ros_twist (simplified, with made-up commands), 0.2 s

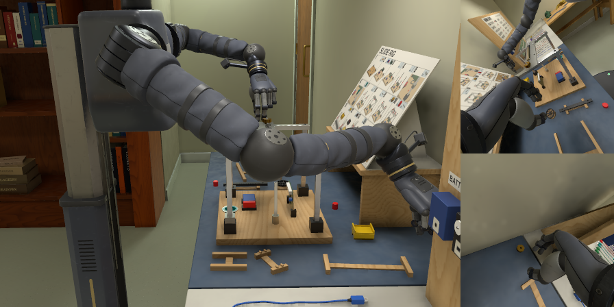R 678 -276 904, 13 5 -99, 53 -85 2, 38, tips 15 20 124, 24 73 126, 6 73 125, -10 40 66, -21 39 60. L 358 261 1043, 2 -14 -99, -14 98 -14, 33, tips 15 -23 124, 23 -70 125, 6 -71 125, -10 -40 66, -22 -39 59. Base. Camera 251 -1112 1362, 1 95 -30, 100 -2 -2

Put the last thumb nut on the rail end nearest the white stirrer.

right_twist: {linear: {x: 0.025, y: -0.011, z: -0.019}, angular: {x: 0.00, y: 0.00, z: 0.00}}
right_gripper: {position: 0.038}
right_thumb: {thumb_x: 0.000, thumb_y: 0.000, thumb_z: 0.000}
right_index: {index_x: 0.000, index_y: 0.000, index_z: 0.000}
right_middle: {middle_x: 0.000, middle_y: 0.000, middle_z: 0.000}
right_ring: {ring_x: 0.000, ring_y: 0.000, ring_z: 0.000}
right_little: {little_x: 0.000, little_y: 0.000, little_z: 0.000}
left_twist: {linear: {x: 0.000, y: 0.000, z: 0.000}, angular: {x: 0.00, y: 0.00, z: 0.00}}
left_gripper: {position: 0.033}
left_thumb: {thumb_x: 0.000, thumb_y: 0.000, thumb_z: 0.000}
left_index: {index_x: 0.000, index_y: 0.000, index_z: 0.000}
left_middle: {middle_x: 0.000, middle_y: 0.000, middle_z: 0.000}
left_ring: {ring_x: 0.000, ring_y: 0.000, ring_z: 0.000}
left_little: {little_x: 0.000, little_y: 0.000, little_z: 0.000}
cmd_vel: {linear: {x: 0.000, y: 0.000}, angular: {z: 0.00}}
